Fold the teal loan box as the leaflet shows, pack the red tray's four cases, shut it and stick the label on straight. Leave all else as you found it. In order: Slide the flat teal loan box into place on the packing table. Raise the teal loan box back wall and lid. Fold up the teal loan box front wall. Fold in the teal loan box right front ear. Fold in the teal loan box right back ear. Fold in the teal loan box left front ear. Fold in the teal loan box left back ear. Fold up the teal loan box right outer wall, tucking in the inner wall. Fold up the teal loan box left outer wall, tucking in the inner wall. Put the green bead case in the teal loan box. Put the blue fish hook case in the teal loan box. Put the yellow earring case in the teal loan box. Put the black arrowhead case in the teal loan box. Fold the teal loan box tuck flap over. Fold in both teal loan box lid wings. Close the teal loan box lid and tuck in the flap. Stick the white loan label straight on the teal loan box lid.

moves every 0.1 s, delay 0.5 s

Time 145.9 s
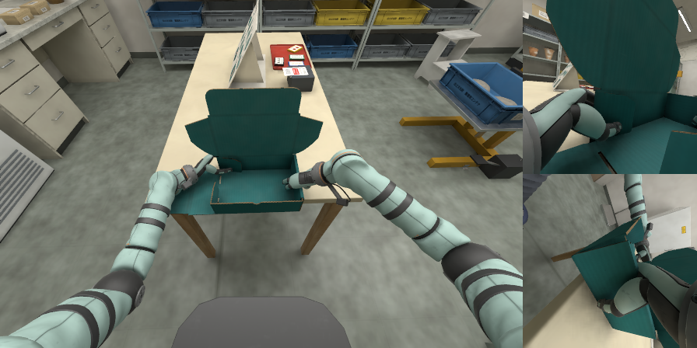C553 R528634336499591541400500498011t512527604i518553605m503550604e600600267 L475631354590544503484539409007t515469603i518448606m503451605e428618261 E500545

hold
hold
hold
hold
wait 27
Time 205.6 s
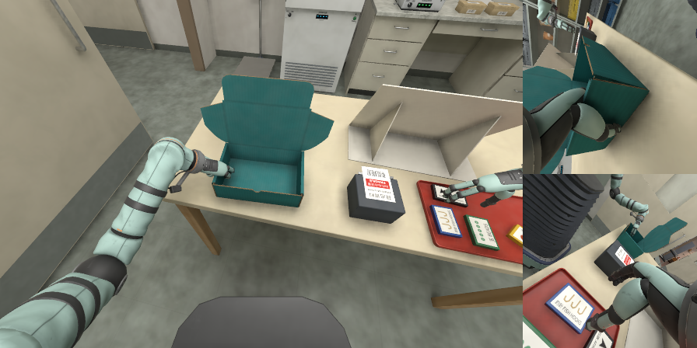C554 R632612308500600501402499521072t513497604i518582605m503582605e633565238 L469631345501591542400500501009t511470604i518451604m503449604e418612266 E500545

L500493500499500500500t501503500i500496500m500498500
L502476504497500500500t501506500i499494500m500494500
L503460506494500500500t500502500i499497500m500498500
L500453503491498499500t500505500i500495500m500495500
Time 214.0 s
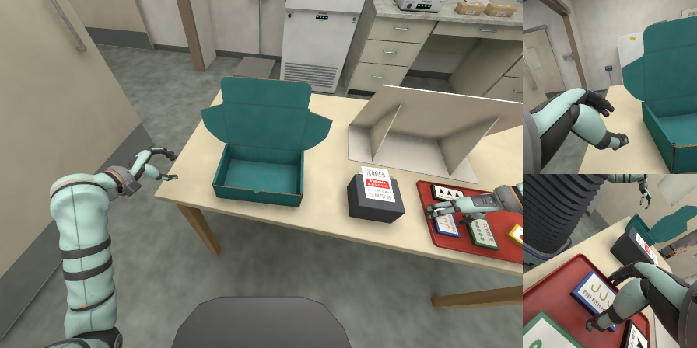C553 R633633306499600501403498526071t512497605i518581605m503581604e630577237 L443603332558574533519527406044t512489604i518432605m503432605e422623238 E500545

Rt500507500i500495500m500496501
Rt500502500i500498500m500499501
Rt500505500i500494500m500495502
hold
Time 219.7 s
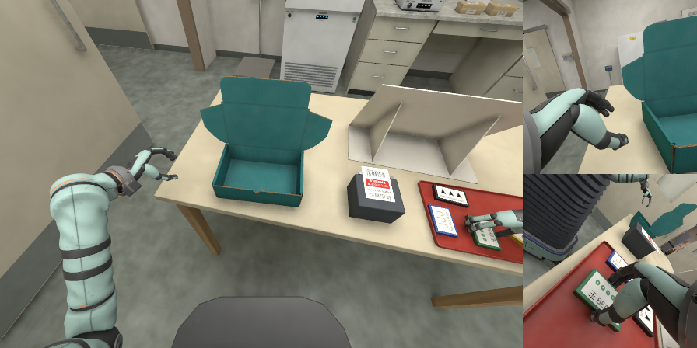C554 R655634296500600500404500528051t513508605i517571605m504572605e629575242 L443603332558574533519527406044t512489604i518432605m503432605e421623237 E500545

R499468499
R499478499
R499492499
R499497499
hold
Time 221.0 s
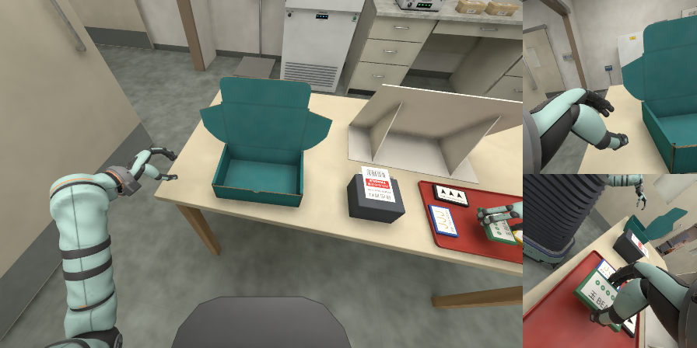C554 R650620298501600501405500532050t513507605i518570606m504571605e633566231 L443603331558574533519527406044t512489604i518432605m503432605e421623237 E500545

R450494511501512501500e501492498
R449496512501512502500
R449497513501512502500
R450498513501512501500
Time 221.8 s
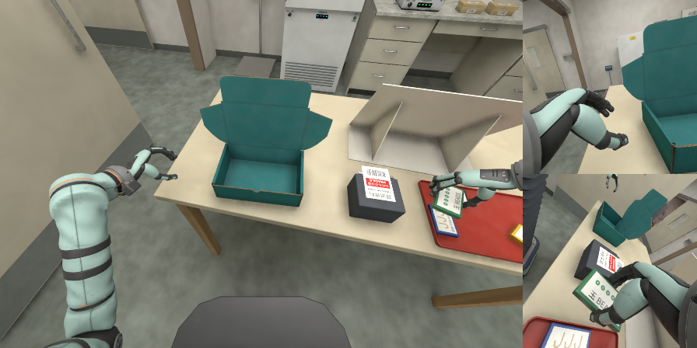C554 R610606309501600500421501562050t513507605i518570606m504571605e635555225 L443602331558574533519527406044t512489604i518432605m503432605e421623237 E500545

R449497512501512501500e491528535
R449498513501512501500
R449497514501512501500
R449497513501512500500
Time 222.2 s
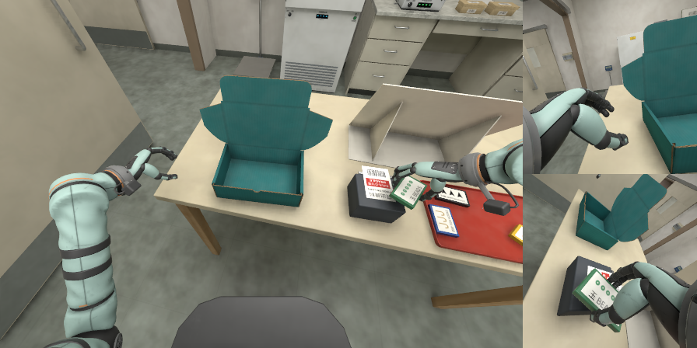C554 R588606315501600499434501575050t513507605i518570606m504571605e635552235 L443603331558574533519527406044t512489604i518432605m503432605e421623237 E500545

R449497512501512500500
R449497512501512500500t502521497i499487498m500493499
R450497512501512500500
R450497512501512501500
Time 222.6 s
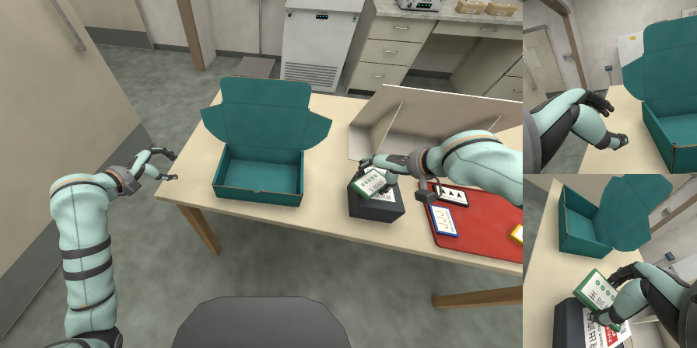C554 R566606321500600500449501586050t513507605i518570606m504571605e629565252 L443603331558574533519527406044t512489604i518432605m503432605e421623237 E500545

R451497512501512501500
R451498512500512500500e449510535
R451498512500512500500e446508531
R450498512501512500500
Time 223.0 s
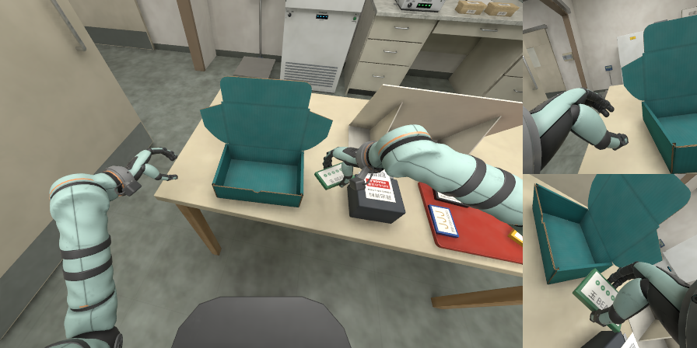C554 R544606328501600500466500594050t513507605i518570605m503571605e614574274 L443603331558574533519527406044t512489604i518432605m503432605e421623237 E500545

R451498512501512500500 L500498499
R452498511501512501500
R452500511500511501500
R457508511500510501500
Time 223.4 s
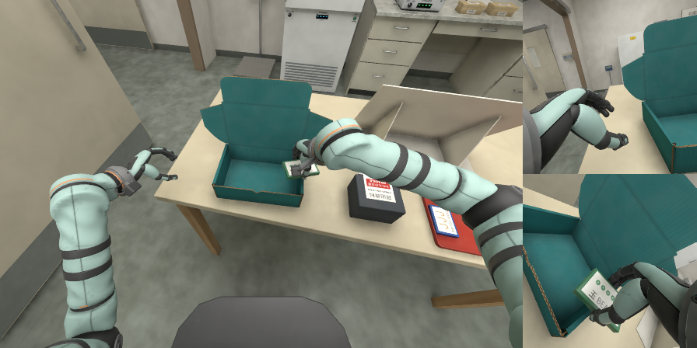C554 R522606334501600500484500599050t513508605i518571605m503571605e592578290 L443603331558574533519527406044t512489604i518432605m503432605e422623237 E500545

R464519509501509501500
R479531505501506501500
R493541501
R501546500
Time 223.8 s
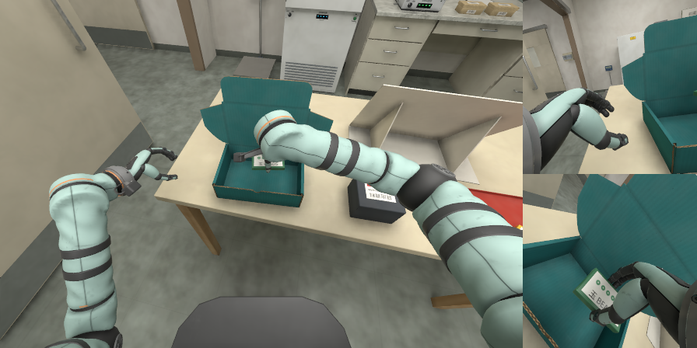C554 R500605340501600500503500600050t513508605i518571605m503571605e567577298 L443603331558574533519527406044t512489604i518432605m503432605e422623237 E500545

R503544499t500521497e501514493
R502532499
R502518499
R502508499
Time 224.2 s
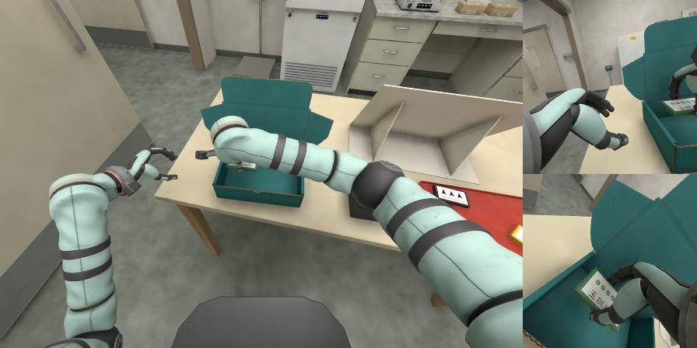C554 R487616344501600500514499599050t513508605i518571605m503571605e555581297 L443603331558574533519527406044t512489604i518432605m503432605e422623237 E500545

R502504499t500516498i500490499m500494499
Rt500505500i500497500m500498500
Rt500499500i500501500m500501500
Rt500499500i500501500m500501500
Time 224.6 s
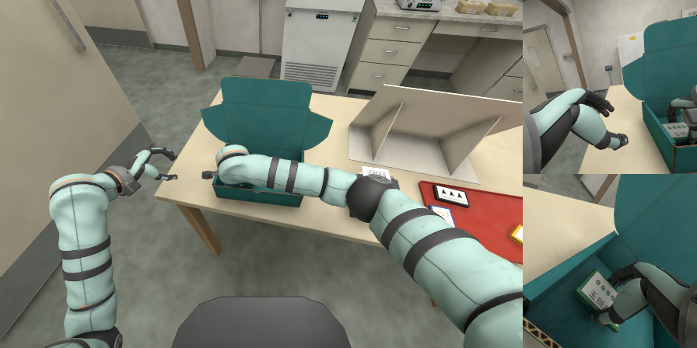C554 R487633344501600501514499599050t513508605i518571605m503571605e554585294 L443603331558574533519527406044t512489604i518432605m503432605e422623237 E500545

Rt500499500i500502500m500502500
Rt500498500i500502500m500503500
Rt500494500i500505500m500506500
Rt500492500i500506500m500509500
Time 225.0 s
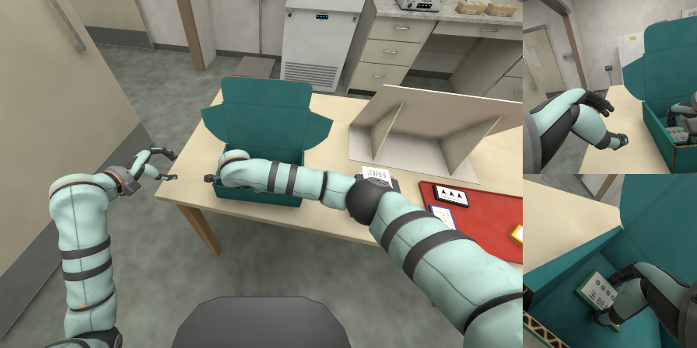C554 R487634344500600501514499599054t513505604i518573605m503573605e555586294 L443603331558574533519527406044t512489604i518432605m503432605e422623237 E500545

Rt500492500m500509500
Rm500507500
R501495499t500499500i500501500m500505500
R501477499t500501500i500501500
R501456499i500501500m500499500
R501447499m500497500e501481510
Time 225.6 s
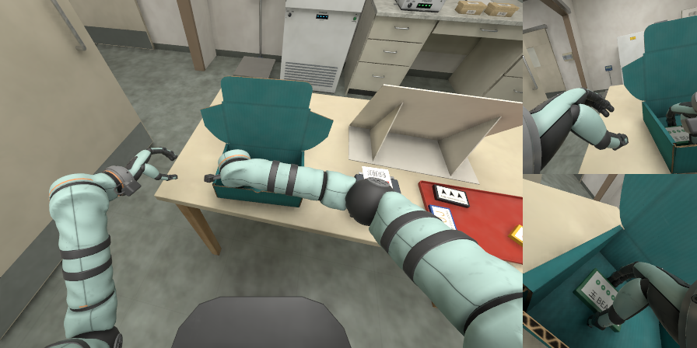C554 R487634344500600501514499599068t513498605i518579605m503580605e555586294 L443603331558574533519527406044t512489604i518432605m503432605e422623237 E500545

R504448497500499500500i500501500e504479510
R519459494500495500500m500498500
R535472490499490500500
R546485488499487500500
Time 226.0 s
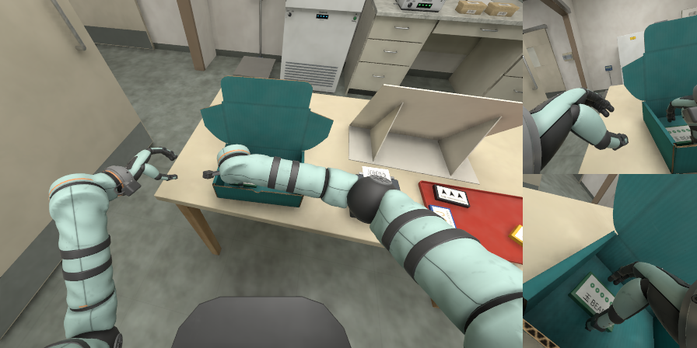C554 R487625344500600501514499599071t513498605i518580605m503584605e555583296 L443603331558574533519527406044t512489604i518432605m503432605e422623237 E500545

R551494487500486499500
R552497486500486499500
R552498486499485500500
R552498486499485500500
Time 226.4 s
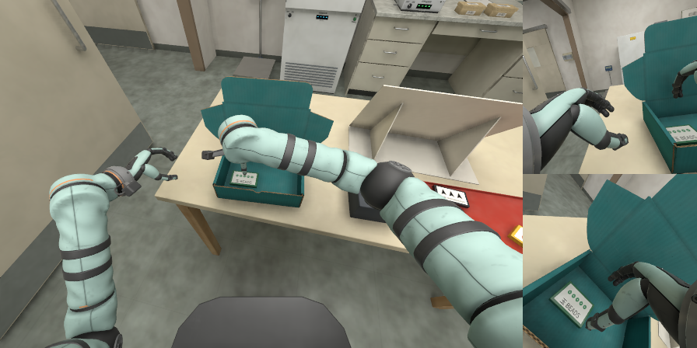C554 R495608342500600501506499600070t513498605i518581605m503581605e566578298 L443603331559574533519527406044t512489604i518432605m503432605e422623237 E500545

R552498486499486499500
R551499486499485499500
R551499486499485500500
R552498486499485500500
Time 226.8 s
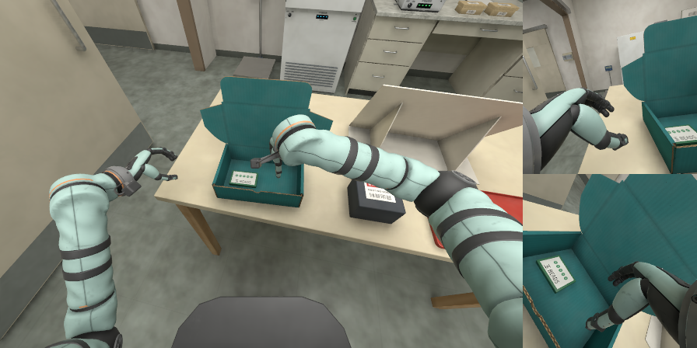C554 R517606336500600501484499599070t513498605i518581605m503581605e591579290 L443603331559574533519527406044t512489604i518432605m503432605e422623237 E500545

R552498486499485500500
R551498486500486500500
R551498486500486500500t500499500i500501500m500501500e527475456
R551498486499485499500e521473460
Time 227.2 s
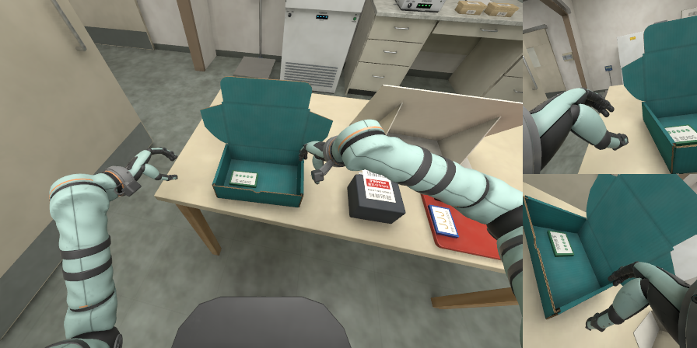C554 R540606330500600501462499592070t513498605i518581605m503581605e614575274 L443603331558574533519527406044t512489604i518432605m503432605e421623237 E500545

R551499486499485499500e516472463
R551499487500486500500e511474467
R551499487500486500500e507480472
R550501486499485500500
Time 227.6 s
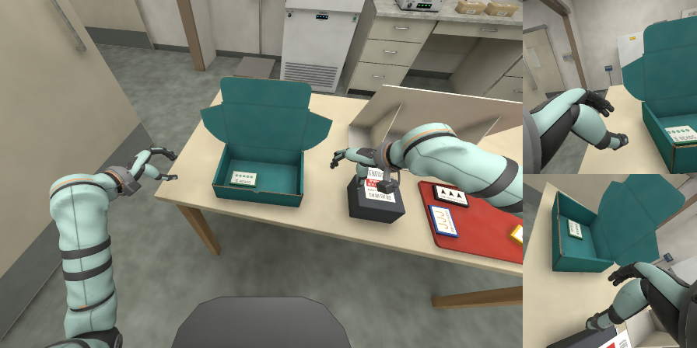C554 R562606324500600501442499581070t513498605i518581605m503581605e629564253 L443603331558574533519527406044t512489604i518432605m503432605e421623237 E500545

R550503486499485500500
R551505486500486499500
R551506486500486499500
R550506486499485499500
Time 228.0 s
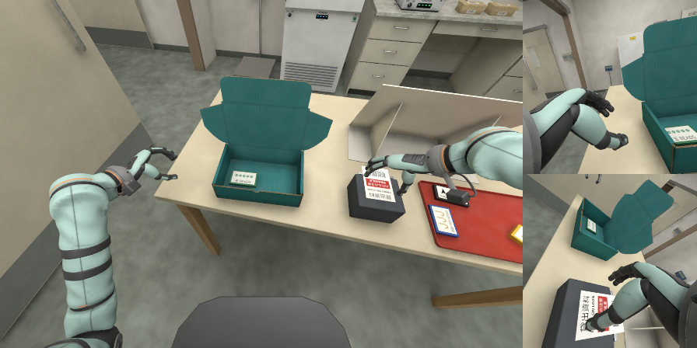C554 R585605317500600501425499566072t513497605i518582605m503582605e634552238 L443603331558574533519527406044t512489604i518432605m503432605e421623237 E500545

R550506486499485499500
R550507486499486499500
R546506486499487499500
R527503491499492499500
